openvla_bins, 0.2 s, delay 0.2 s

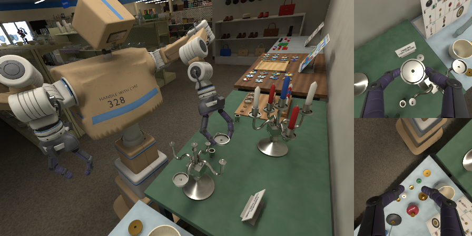R -300 167 517, 13 84 52, 98 -18 5, 36, tips 0 -27 146, 0 26 146. L 151 69 587, 31 95 6, -91 31 -27, 47, tips 0 32 146, 0 -32 146. Base. Camera 637, -12 -84 -53

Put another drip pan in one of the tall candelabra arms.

128 128 128 128 128 128 73 128 128 128 128 128 128 128 142 125 129 129 128 65 128 128 128 128 128 128 128 128 128
